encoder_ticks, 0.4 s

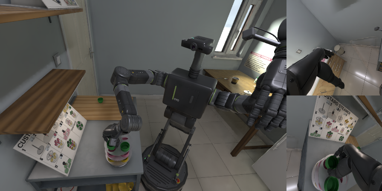R joints 107 21 -113 80 84 -104 138, 534 -197 184, 0 0 -100, 11 -99 0, 29, tips 15 16 124, 15 74 125, 7 45 63, -10 42 56, -22 42 51. L joints 131 40 -67 80 88 -115 40, 421 246 579, 0 0 -100, -100 0 0, 96, tips 15 12 123, 21 -106 124, 4 -106 125, -13 -107 122, -28 -104 102. Torso joints 325. Base. Camera 823 132 783, -72 -42 -56, -55 83 9
3267,2288,766,2963,2998,860,3617,29,15,16,124,15,74,125,7,45,63,-10,42,56,-22,42,51,3538,2506,1286,2961,3046,742,2500,96,15,12,123,21,-106,124,4,-106,125,-13,-107,122,-28,-104,102,325,0,0,2048

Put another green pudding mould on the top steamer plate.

3244,2288,761,2963,2983,875,3629,14,16,26,123,16,65,124,7,45,63,-10,43,56,-22,42,50,3538,2506,1286,2962,3046,742,2500,96,15,12,123,21,-106,124,4,-106,125,-13,-107,122,-28,-104,102,325,0,0,2048
